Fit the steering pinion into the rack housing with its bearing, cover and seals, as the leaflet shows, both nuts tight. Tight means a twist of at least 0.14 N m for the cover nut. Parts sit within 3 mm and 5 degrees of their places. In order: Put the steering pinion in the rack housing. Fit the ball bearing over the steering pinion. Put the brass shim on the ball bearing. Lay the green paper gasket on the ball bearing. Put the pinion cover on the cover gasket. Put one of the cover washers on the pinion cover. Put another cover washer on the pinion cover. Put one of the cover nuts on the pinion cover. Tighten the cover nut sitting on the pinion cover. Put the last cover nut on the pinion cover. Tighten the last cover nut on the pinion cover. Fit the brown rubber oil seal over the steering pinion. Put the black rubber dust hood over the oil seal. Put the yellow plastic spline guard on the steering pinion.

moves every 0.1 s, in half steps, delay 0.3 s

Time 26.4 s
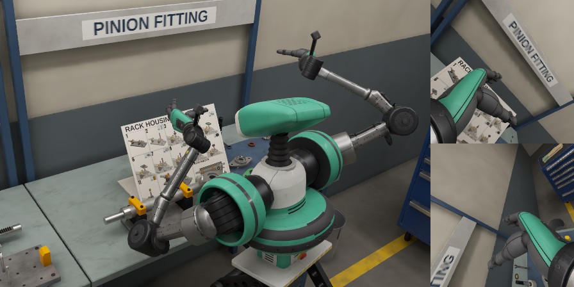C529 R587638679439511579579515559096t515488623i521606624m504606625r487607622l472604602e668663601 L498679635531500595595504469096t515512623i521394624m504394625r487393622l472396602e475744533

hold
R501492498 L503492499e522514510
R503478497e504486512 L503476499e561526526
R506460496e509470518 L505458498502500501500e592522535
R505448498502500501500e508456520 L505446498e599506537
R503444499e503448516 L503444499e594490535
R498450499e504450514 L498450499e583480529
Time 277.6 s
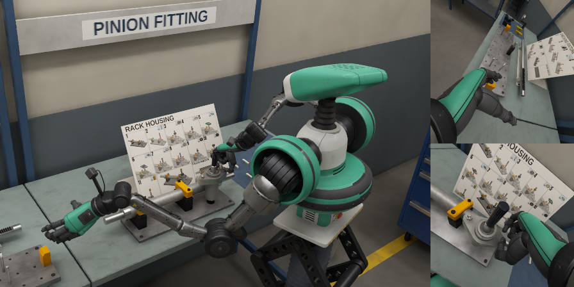C529 R529738627490599491430500571013t516526607i518566608m506543574r490541566l479539560e597681687 L409731538433548557549470582096t515512623i521394624m504394625r487393622l472396602e528743538

R515500540
R498500523
R486500492
R474500475t500501500
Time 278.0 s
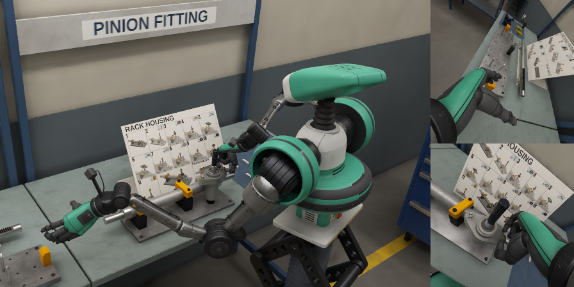C529 R532738628490599491430500572012t517527606i518566608m506543574r490541566l479539560e597680687 L409731538433548557549470582096t515512623i521394624m504394625r487393622l472396602e528743538

R471500476e469496481
R497500483
R525500494
R529500518
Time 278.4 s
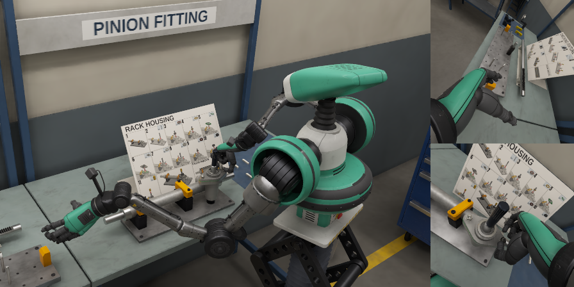C529 R529738627490599491430500571013t517527607i518566608m506543574r490541566l479539560e597681687 L409731538433548557549470582096t515512623i521394624m504394625r487393622l472396602e528743538

R514498537
R496498523
R485500493
R476500476
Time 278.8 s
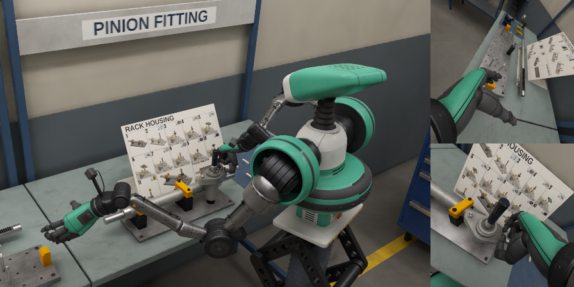C529 R532738628490599491430500572012t517527607i518566608m506543574r490541566l479539560e597680687 L409731538433548557549470582096t515512623i521394624m504394625r487393622l472396602e528743538

R474498475
R495498482e484498491
R523500493e502494501
R528500520
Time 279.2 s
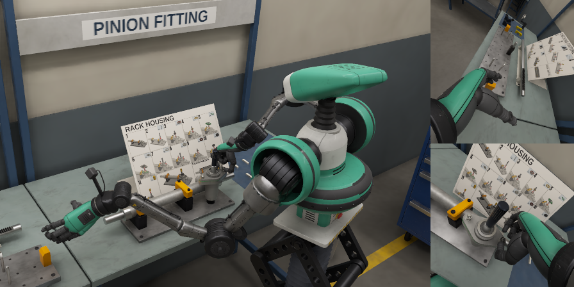C529 R530738628490599490430500571013t516526607i518566608m506543574r490541566l479539560e597681687 L409731538433548557549470582096t515512623i521394624m504394625r487393622l472396602e528743538

R516500538
R498500523
R486500492
R474500475
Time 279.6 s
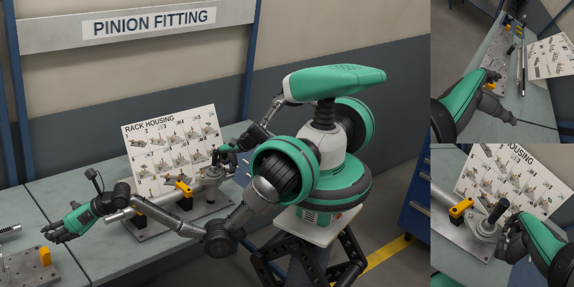C529 R532738627490599491430500571012t517527607i518566608m506543574r490541566l479539560e597680687 L409732538433548557549470582096t515512623i521394624m504394625r487393622l472396602e528743538

R473498477
R496498489
R522500499
R527500503
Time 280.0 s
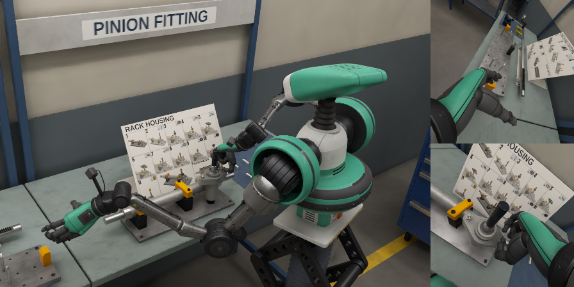C529 R530738628490599490430500571013t516527607i518566608m506543574r490541566l479539560e597681687 L409731538433548557549470582096t515512623i521394624m504394625r487393622l472396602e528743538

hold
hold
hold
hold
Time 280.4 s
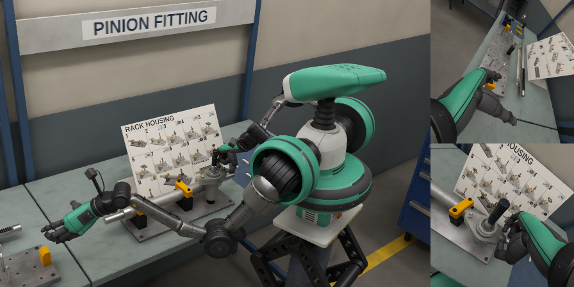C529 R532738627490599491430500571012t517527607i518566608m506543574r490541566l479539560e597681687 L409731538433548557549470582096t515512623i521394624m504394625r487393622l472396602e528743538

hold
hold
hold
hold
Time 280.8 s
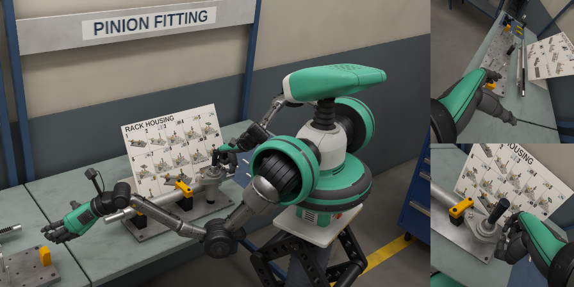C529 R532738627490599491430500571012t517527607i518566608m506543574r490541566l479539560e597681687 L409732538433548557549470582096t515512623i521394624m504394625r487393622l472396602e528743538

hold
R503498519e517490510
R503498532
R496496518
R487498490
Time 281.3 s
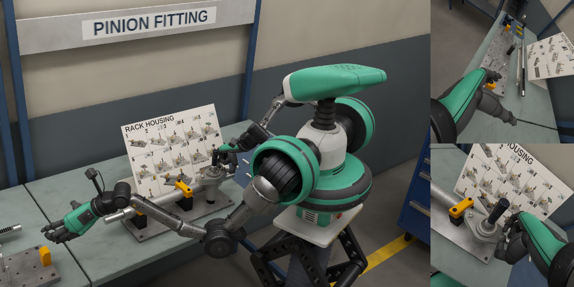C529 R532738627490599491430500571012t517527607i518566608m506543574r490541566l479539560e597681687 L409732538433548557549470582096t515512623i521394624m504394625r487393622l472396602e528743538

R476498476
R471500476t502501499
R495500482
R523500493
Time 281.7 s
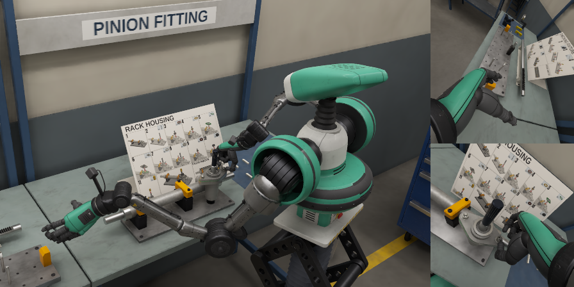C529 R531738629490599490430500571013t516526607i518566608m506543574r490541566l479539560e599680688 L410731538433548557549470582096t515512623i521394624m504394625r487393622l472396602e528743538

R529500518
R516500538
R496500523e516492509
R485500493
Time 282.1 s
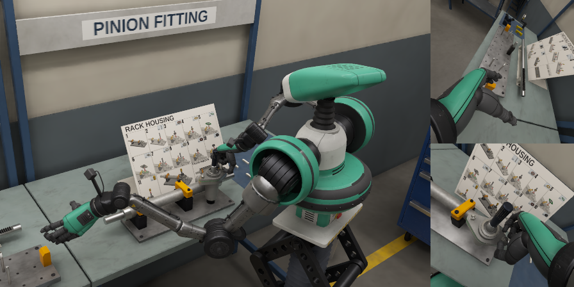C529 R531738626490599491430500571013t518527606i518566608m506543574r490541566l479539560e596681686 L409732538433548557549470582096t515512623i521394624m504394625r487393622l472396602e528743538

R473500477t500501500
R473498477
R497498483
R523500493
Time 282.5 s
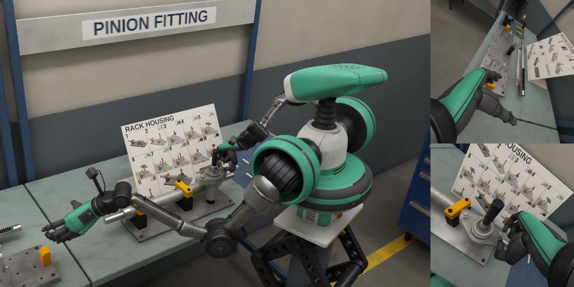C529 R532738629490599490430500571013t517527607i518566608m506543574r490541566l479539560e599680688 L409731538433548557549470582096t515512623i521394624m504394625r487393622l472396602e528743538

R527500517
R514500537
R496500523
R485500493
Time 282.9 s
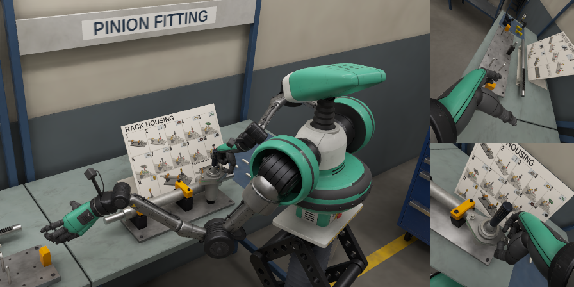C529 R531738626490599491430500571013t517527607i518566608m506543574r490541566l479539560e596680686 L409732538433548557549470582096t515512623i521394624m504394625r487393622l472396602e528743538

R474498475e467496481
R472500474e467494481
R495500482
R523500493t501501499
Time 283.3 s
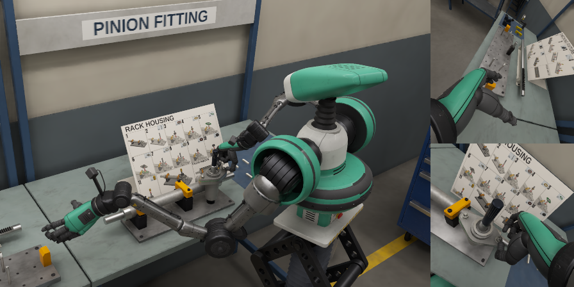C529 R531738629490599490430500571013t516526607i518566608m506543574r490541566l479539560e599681688 L409731538433548557549470582096t515512623i521394624m504394625r487393622l472396602e528743538

R529498518
R516498538
R496500523t499500500
R484500493
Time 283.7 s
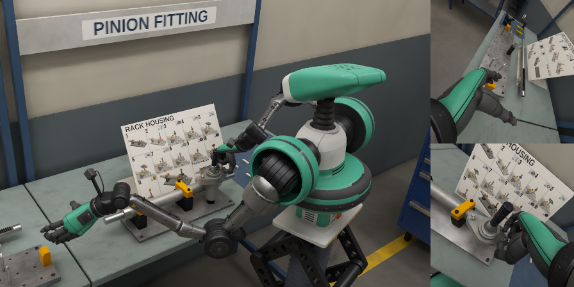C529 R531738626490599491430500571012t518528606i518566608m506543574r490541566l479539560e596680686 L409732538433548557549470582096t515512623i521394624m504394625r487393622l472396602e528743538

R473500477
R473500477
R497500483
R523500493t501501500e502494501
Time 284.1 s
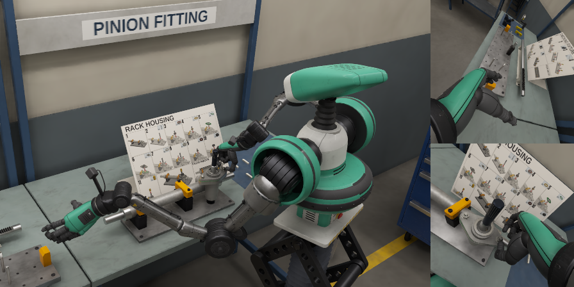C529 R531738628490599490430500571013t516527607i518566608m506543574r490541566l479539560e599680688 L409731538433548557549470582096t515512623i521394624m504394625r487393622l472396602e528743538

R527500517t501500500
R514498537
R496498523
R485500493
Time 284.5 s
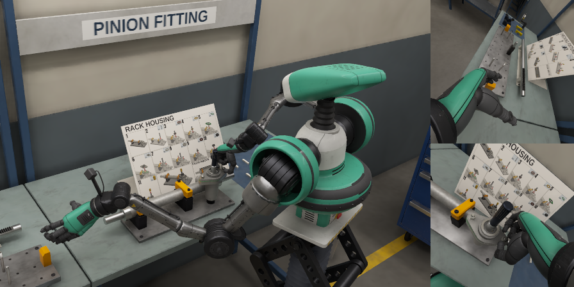C529 R531738626490599491430500571012t517528606i518566608m506543574r490541566l479539560e596680686 L409732538433548557549470582096t515512623i521394624m504394625r487393622l472396602e528743538

R473500477t500501499
R473500477
R497500483
R523500493
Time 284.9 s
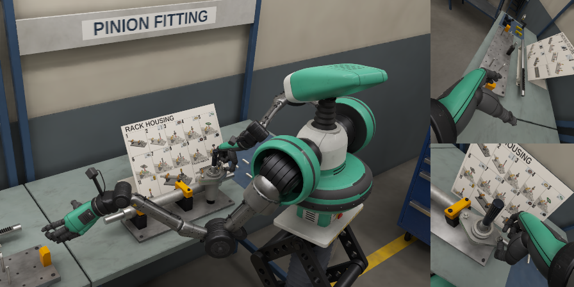C529 R531738629490599490430500571013t517527607i518566608m506543574r490541566l479539560e599680688 L409731538433548557549470582096t515512623i521394624m504394625r487393622l472396602e528743538

R527500517
R514500537e537492521
R496500523
R485498493
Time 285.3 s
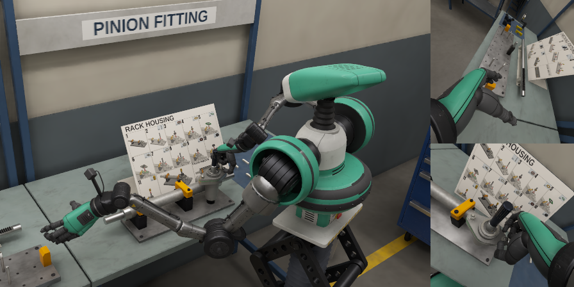C529 R530738626490599491430500571012t517527606i518566608m506543574r490541566l479539560e596681686 L409732538433548557549470582096t515512623i521394624m504394625r487393622l472396602e528743538

R473500477
R473500477
R497500483
R523500493
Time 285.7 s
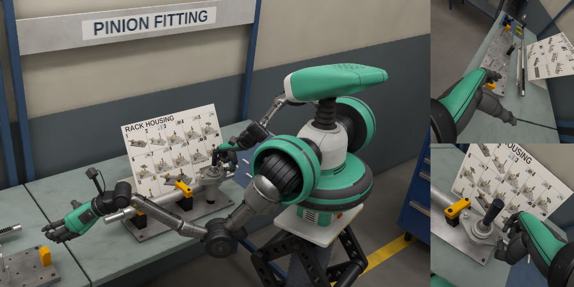C529 R531738629490599490430500571013t517527607i518566608m506543574r490541566l479539560e599680688 L409731538433548557549470582096t515512623i521394624m504394625r487393622l472396602e528743538

R527498517
R514498537
R496500523e516492509
R486500492
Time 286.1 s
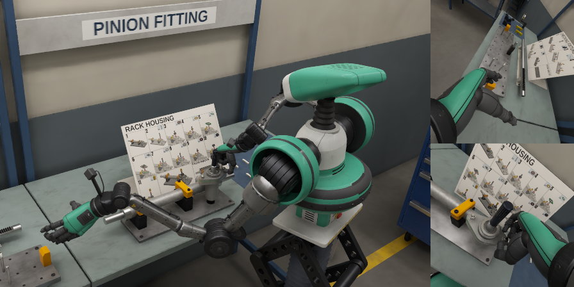C529 R531738626490599491430500571012t517527606i518566608m506543574r490541566l479539560e596681686 L409732538433548557549470582096t515512623i521394624m504394625r487393622l472396602e528743538

R473500477
R473500477
R497500483
R523500493
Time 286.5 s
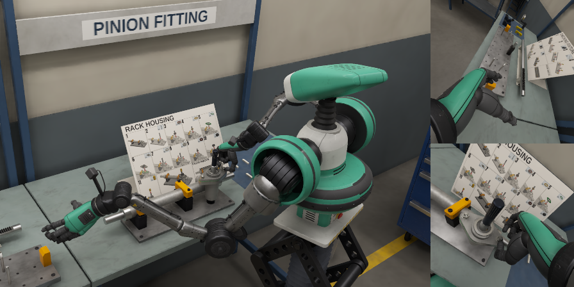C529 R531738628490599490430500571013t517527606i518566608m506543574r490541566l479539560e599680688 L409731538433548557549470582096t515512623i521394624m504394625r487393622l472396602e528743538

R527498517
R514498537
R496500523
R485500493
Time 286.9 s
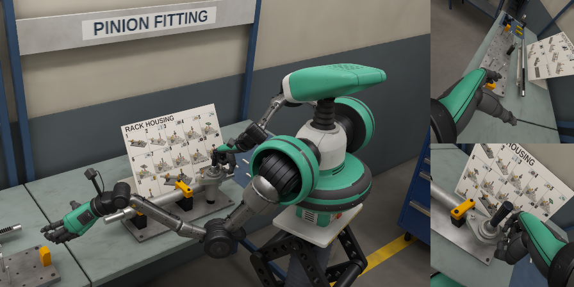C529 R531738626490599491430500571012t517527606i518566608m506543574r490541566l479539560e596681686 L409732538433548557549470582096t515512623i521394624m504394625r487393622l472396602e528743538

R473500477e467496481
R473500477
R497500483
R523500493
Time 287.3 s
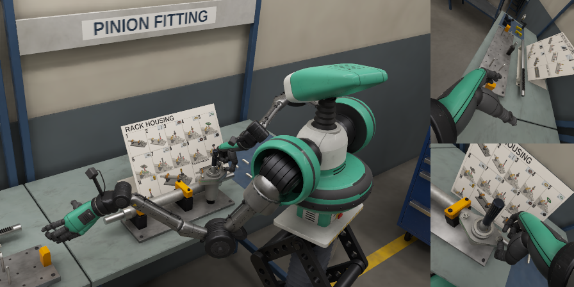C529 R532738629490599491430500571013t517527607i518566608m506543574r490541566l479539560e599681688 L409731538433548557549470582096t515512623i521394624m504394625r487393622l472396602e528743538

R527498517
R514500537
R496500523
R485500493
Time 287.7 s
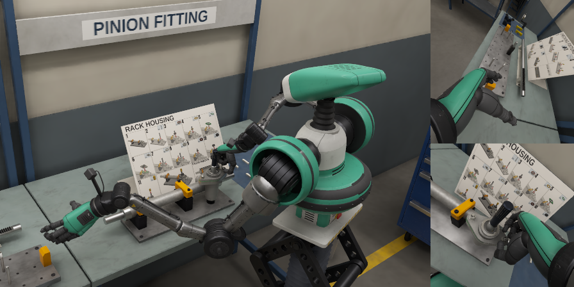C529 R531739626490599491430500571012t517527606i518566608m506543574r490541566l479539560e596680686 L409732538433548557549470582096t515512623i521394624m504394625r487393622l472396602e528743538

R473498477
R473498477e468496479
R497500483e483494488
R523500493
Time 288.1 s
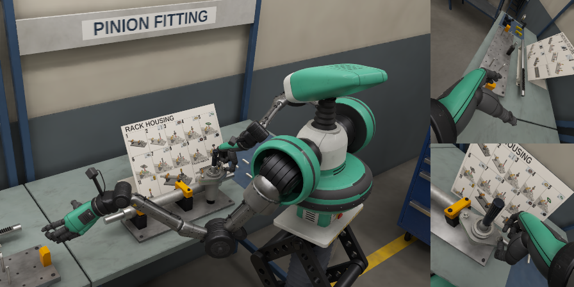C529 R531738629490599490430500571013t517527607i518566608m506543574r490541566l479539560e599681688 L409731538433548557549470582096t515512623i521394624m504394625r487393622l472396602e528743538

R527500517
R514500537
R496500523
R485500493
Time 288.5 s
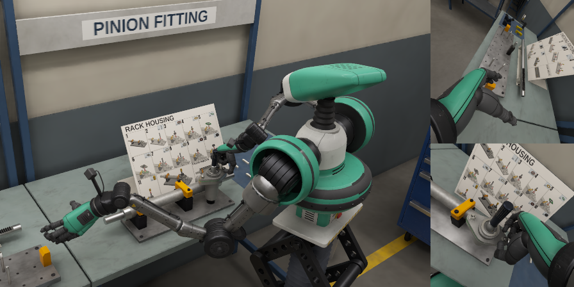C529 R531738626490599491430500571012t517527606i518566608m506543574r490541566l479539560e596680686 L409732538433548557549470582096t515512623i521394624m504394625r487393622l472396602e528742538

R473500477
R472500479
R494498489
R522498499
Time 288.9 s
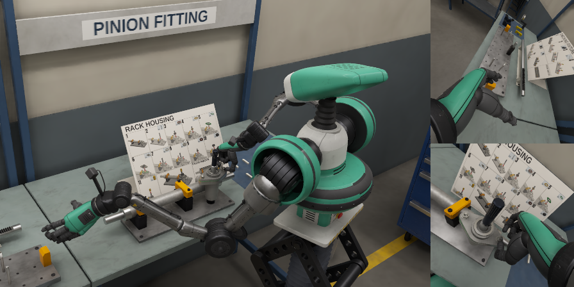C529 R532739629490599491430500571013t517527607i518566608m506543574r490541566l479539560e599680688 L409731538433548557549470582096t515512623i521394624m504394625r487393622l472396602e529743538

R528498502
hold
hold
hold
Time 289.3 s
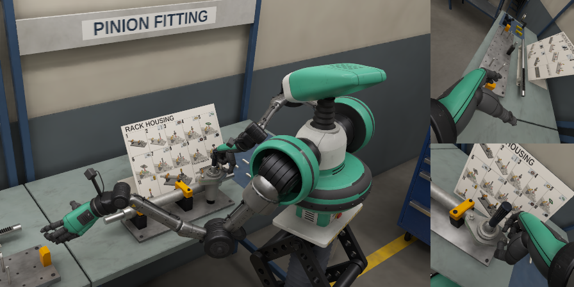C529 R530738627490599491430500571012t517527606i518566608m506543574r490541566l479539560e596681686 L409732538433548557549470582096t515512623i521394624m504394625r487393622l472396602e528743538

hold
hold
hold
hold
